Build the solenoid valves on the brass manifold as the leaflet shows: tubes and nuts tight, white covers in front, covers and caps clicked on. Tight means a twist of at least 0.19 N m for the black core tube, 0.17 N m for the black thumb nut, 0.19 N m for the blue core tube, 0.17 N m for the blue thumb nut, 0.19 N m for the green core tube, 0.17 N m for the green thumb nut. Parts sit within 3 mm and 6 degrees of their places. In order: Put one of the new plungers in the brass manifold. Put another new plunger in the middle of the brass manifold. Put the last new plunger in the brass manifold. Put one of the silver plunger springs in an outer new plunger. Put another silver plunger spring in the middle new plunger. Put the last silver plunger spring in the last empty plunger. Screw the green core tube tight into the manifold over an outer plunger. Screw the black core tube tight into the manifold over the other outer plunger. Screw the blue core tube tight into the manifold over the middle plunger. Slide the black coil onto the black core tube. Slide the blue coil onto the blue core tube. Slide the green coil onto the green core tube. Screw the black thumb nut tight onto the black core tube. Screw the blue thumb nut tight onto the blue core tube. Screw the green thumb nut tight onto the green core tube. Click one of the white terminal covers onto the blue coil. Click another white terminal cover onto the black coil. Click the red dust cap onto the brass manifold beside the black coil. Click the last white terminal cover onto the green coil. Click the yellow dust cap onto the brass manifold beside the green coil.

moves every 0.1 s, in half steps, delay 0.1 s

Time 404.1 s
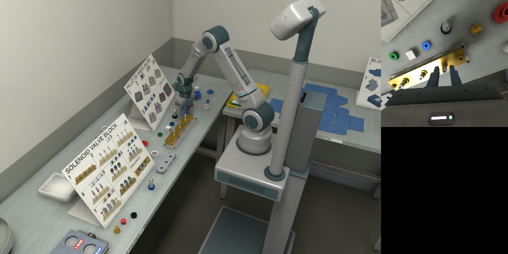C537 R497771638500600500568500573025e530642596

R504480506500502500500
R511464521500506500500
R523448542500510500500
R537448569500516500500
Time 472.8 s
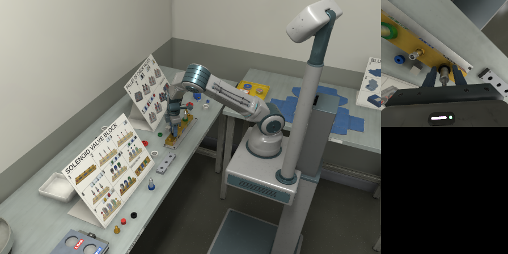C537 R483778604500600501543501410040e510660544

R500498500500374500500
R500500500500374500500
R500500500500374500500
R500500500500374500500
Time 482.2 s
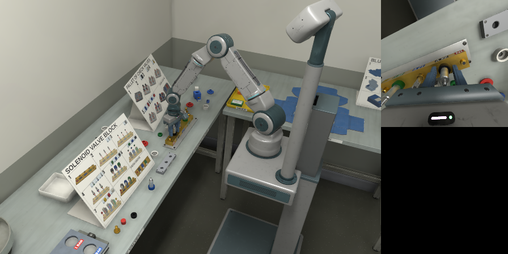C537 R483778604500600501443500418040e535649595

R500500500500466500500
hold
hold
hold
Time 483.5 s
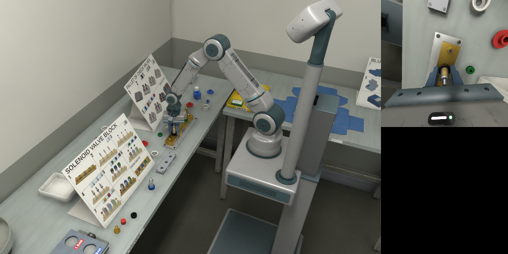C537 R483778604500600500401500516029e531647587

R502502501500626500500e475502453
R502502501498626499500e475504453
R502502501498626499500
R502502501500626500500
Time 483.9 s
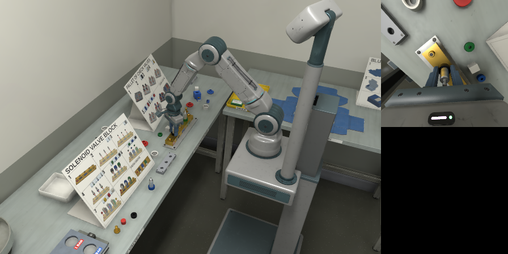C537 R483778604499600500451500587029e526647578

R502502501501626498500
R502502501498626499500
R502502501498626499500
R501502498500626500500
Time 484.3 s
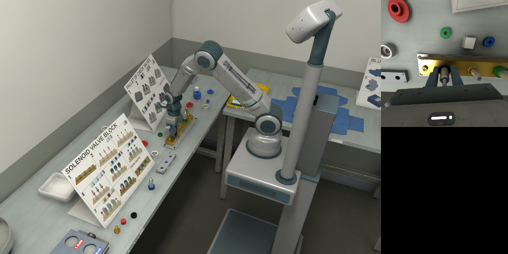C537 R483778604499600500537500593029e522648569

R501502498500626500500
R501502498500626500500e475520453
R501502498498624499500e473522450
R500502500500624500500
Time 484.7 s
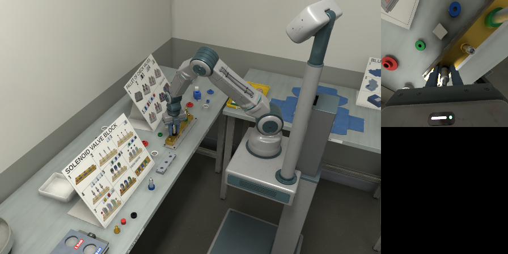C537 R483778604499600501596500529029e517651560

R500502500500626500500
R500502500499626502500
R500502500499626502500
R500502500500626500500
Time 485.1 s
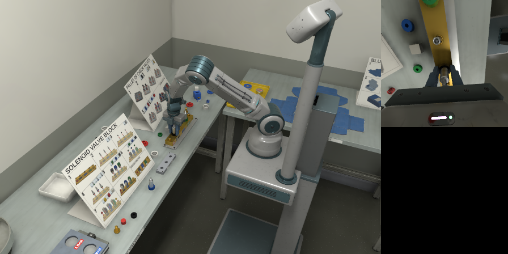C537 R483778604499600500583501444029e513656551

R500502500500626500500e480534456
R500502500500626500500
R498502499500626500500
R498500499500620500500
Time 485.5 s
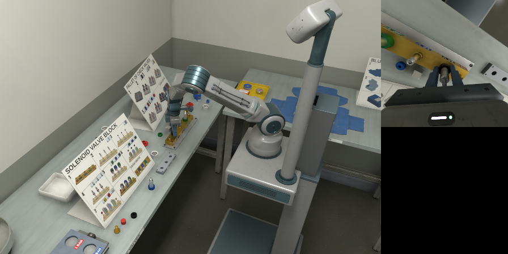C537 R483778604500600500508500400029e509662543

R498500499500596500500
R500500500500568500500e491520478
R501500498500538500500
hold
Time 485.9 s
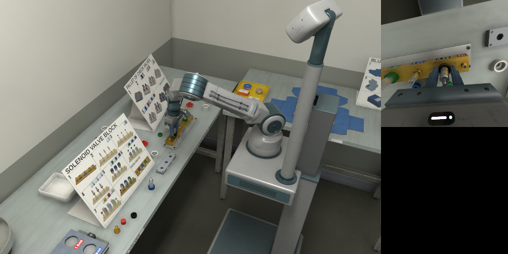C537 R483778604500600500449500414030e506667538

hold
R501502498500500500500
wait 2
R500502500500522500500
R500502500500544500500
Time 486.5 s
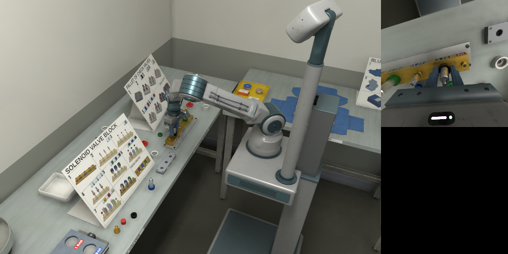C537 R482778604500600501447501415029e506668536

R502502501500554500500
R503502499500550500500
R503502499500532500500
hold
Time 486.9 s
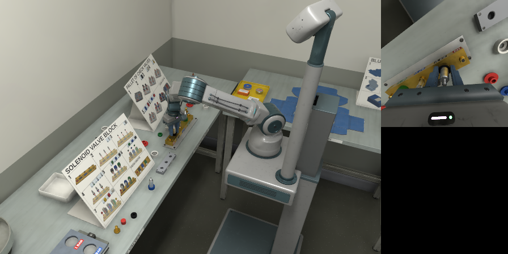C537 R483778604500600501423500437029e505670535

hold
hold
R500502500498502499514
R500502500498502499513
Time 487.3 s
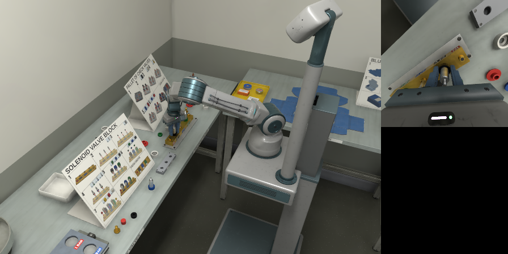C537 R483778604500600501419500441029e505670534

R500500500
hold
R500490500500498500500
R500478500500492500500
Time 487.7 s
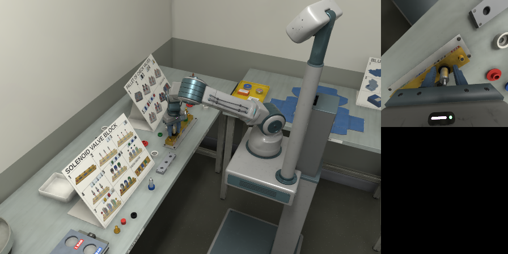C537 R483778604500600500419500441042e505670535

R499452502500478500500
R497424503500456500500e527456495
R492408499500430500500
R487408483500408500500
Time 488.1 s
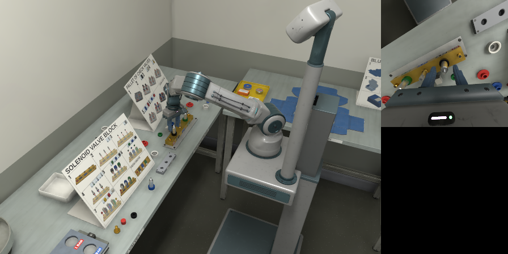C537 R482767605500600500434500425042e509664534

R486426457500392500500
R486454427500386500500
R485480401501384498500
R485496382501384498500
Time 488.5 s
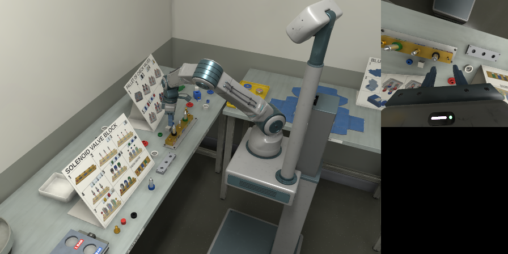C537 R479754594499600500504500400042e519651532

R486504376500384500500e545466463
R484508373498384499500
R484510375498384499500
R482512379500384500500
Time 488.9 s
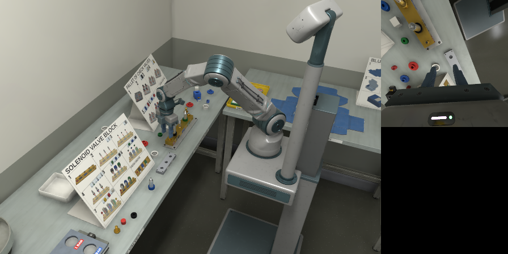C537 R476755568500600500577500436042e529643525

R482514381500384500500
R473520380500384500500
R468528384498384499500
R466536390498384499500
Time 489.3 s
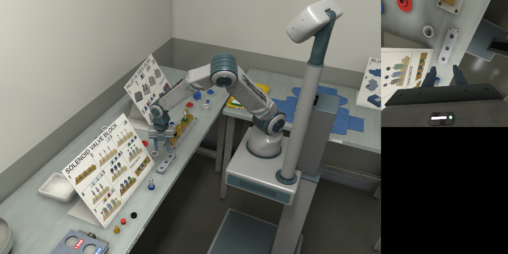C537 R471758543500600500599500513042e533641521

R465540396498388499500e475530482
R464542400499392502500
R469536414499410502500
R476526438500434500500
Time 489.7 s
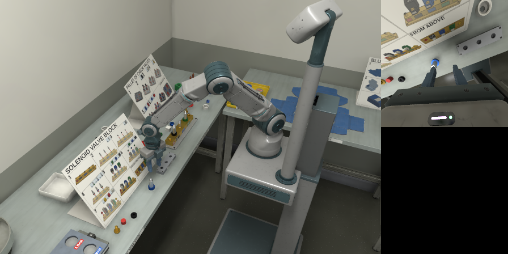C537 R464767522500600500560500580042e528646518

R485516465500460500500
R493508485
R499502497497496501500
hold
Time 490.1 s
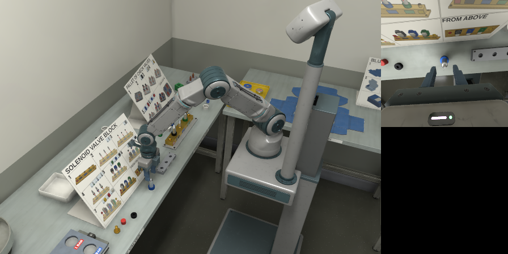C537 R461769516500600500539500592042e525650516

hold
hold
R501518498
R501538498
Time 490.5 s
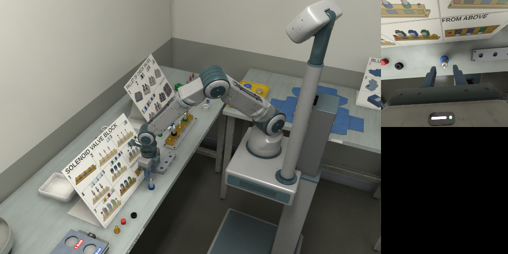C537 R461770516500600499539501592042e525650517

R501554498
R501556498
R500554500
R499548502
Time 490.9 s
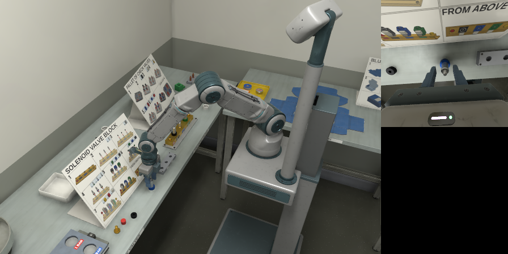C537 R461780515500600499539501592042e521655516

R498534499
R501520498
hold
hold
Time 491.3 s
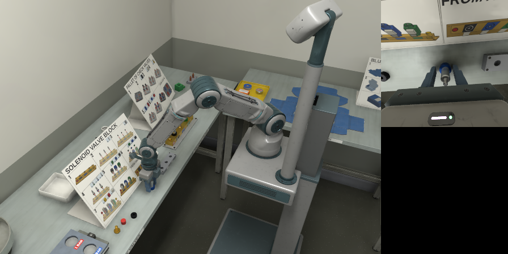C537 R461787515500600499539501592042e517660515

R499500502
R499500502500500500475
hold
hold
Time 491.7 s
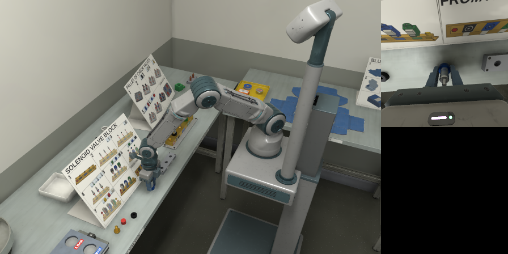C537 R461787515500600499539501592028e517660516

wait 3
R502488501
R502472501
R502450505500494500500
R503434514500486500500
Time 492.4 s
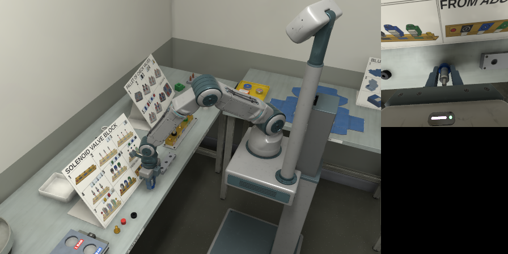C537 R461783516500600499539501592029e518659516

R510424538500466500500
R516422561501444498500e533440550
R525426590501420498500
R529436608500404500500
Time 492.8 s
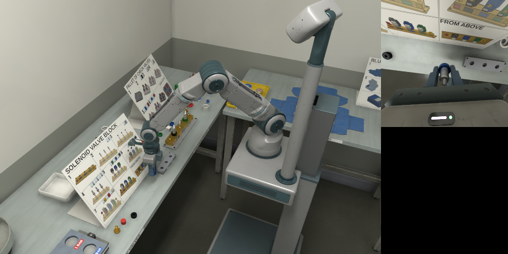C537 R464768524500600499510501600029e524648523

R532450622500396500500
R534464629500394500500
R536478630500394500500
R535486632500394500500
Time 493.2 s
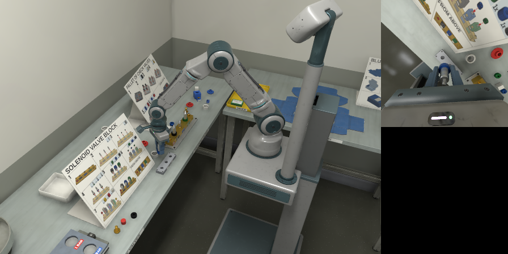C537 R470759550500600499441501580029e531637543

R537490633500394500500
R538490631502394501500e529490583
R536490634502394501500e530494581
R536490636500394500500e531500586
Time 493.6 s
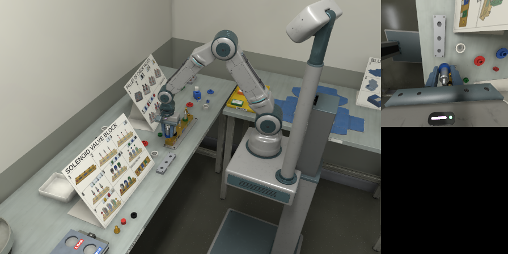C537 R478757577500600500402500518029e537634562

R534492640500394500500
R534494636500394500500
R533504625502400501500
R532518612500410500500
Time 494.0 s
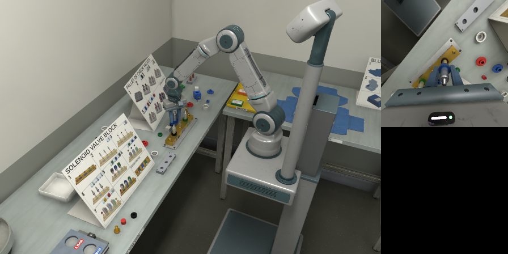C537 R485755604501600500416500447029e544635580

R526534586500430500500e524532585
R519544560500452500500e522538580
R509542529502474501500e512534560
R500534506e503524537
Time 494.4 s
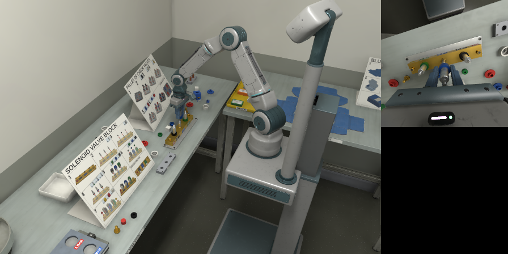C537 R490762621501600500447500415029e549641597

R499518497e498512518
Re498504506
R502500501
R500500500
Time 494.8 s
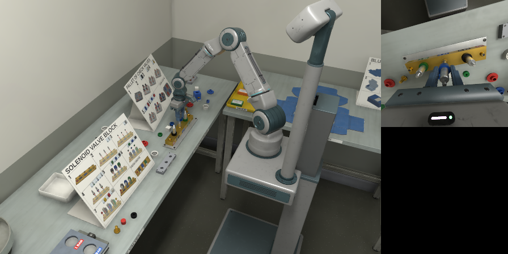C537 R490766621500600501449501414029e549644602

hold
R497502501
R497506501
R499510502
R499514502
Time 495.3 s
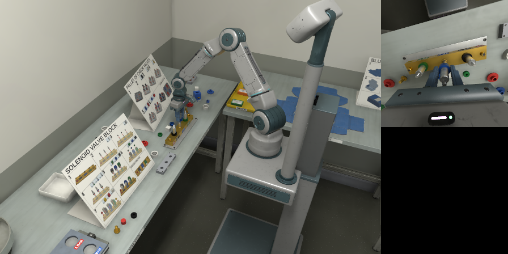C537 R490766621500600501448501414029e549645602

R500516500
R500518500
R500516500
R500514500
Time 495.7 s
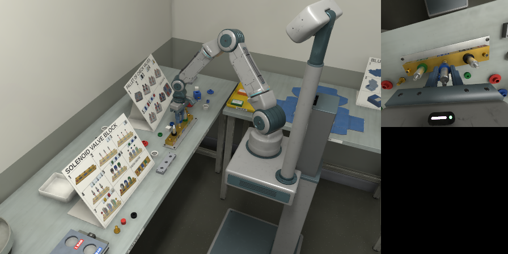C537 R490770621500600501448501414029e547646604

R500512500
R500510500
hold
hold
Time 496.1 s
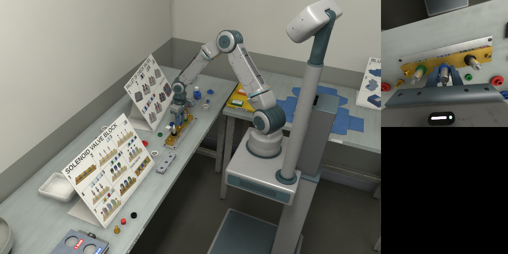C537 R490772621500600501448501414029e546648604

R500500500
hold
R500502500
R500512500e502512513
R502522501e503520522
R502522501e500518519
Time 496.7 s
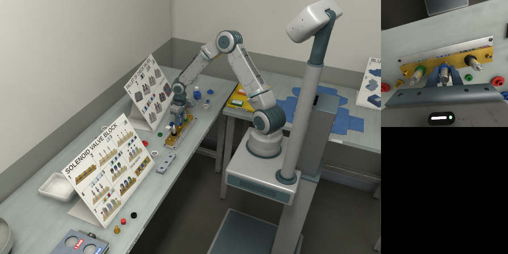C537 R490774621500600501448501414029e546649605

R500514500e497510508
R499506497e497504503
R502504501500508500500e496502499
R502502501497550501500e488494485
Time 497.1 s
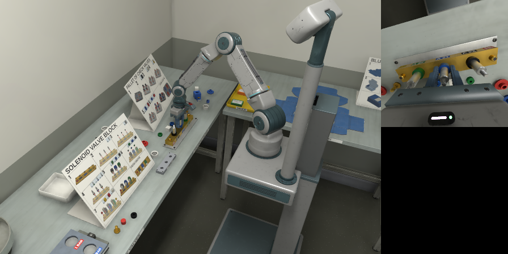C537 R490777621501600501448501414029e546651608

R502502501498596499500e479490471
R502502501500620500500
R502502501500626500500
R502502501500626500500
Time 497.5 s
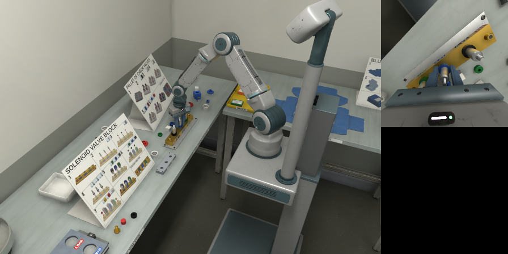C537 R490777621500600500411500454029e542650603

R502502501501626498500
R503502499501626498500
R503502499500626500500
R503502499498626499500
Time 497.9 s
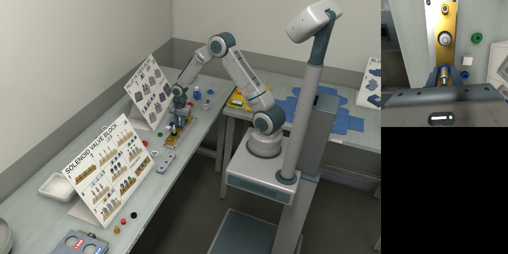C537 R490777621500600500409500541029e536648595

R503502499498626499500
R503502499501626498500e466502454
R503502499499626497500e464506453
R503502499499626497500
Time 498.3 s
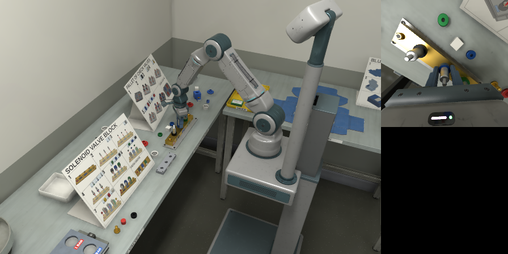C537 R490777621499600500475500597029e531648587

R503502499498626499500
R501502498500626500500
R501502498501626498500
R501502498498626499500
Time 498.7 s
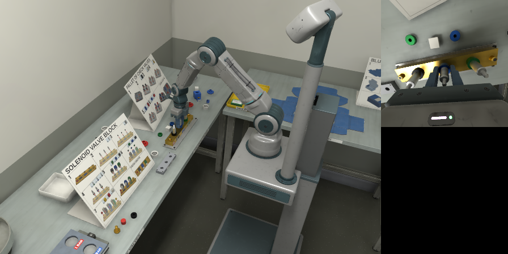C537 R490777621499600500560501580029e525649579

R501502498498624499500
R501502498500624500500
R501502498500626500500
R501502498500626500500
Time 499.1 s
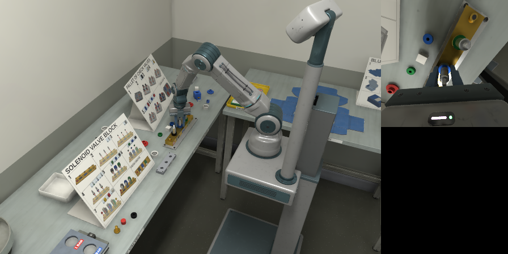C537 R490777621499600500600501504029e519652571

R501502498498626499500e467530456
R500502500498626499500e467532456
R500502500501626498500
R500502500501626498500
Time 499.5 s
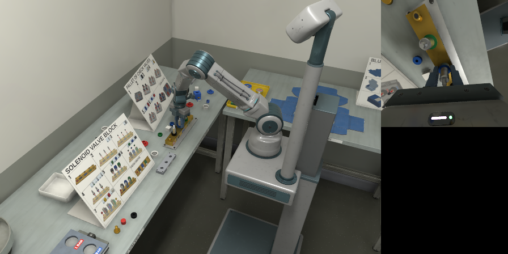C537 R490777621499600500565501424029e513657562

R500502500500626500500
R502502501500626500500
R502500501500620500500
R502500501500596500500
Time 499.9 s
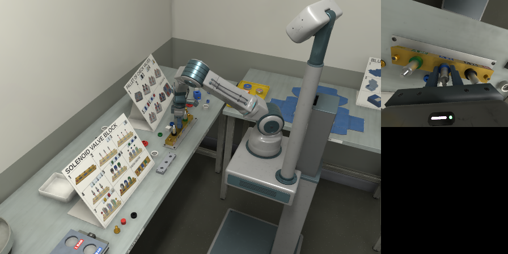C537 R490777621500600500482500402029e508663555

R500502500498566499515e487524483
R500502500498534499511
R500502500500512500500
hold
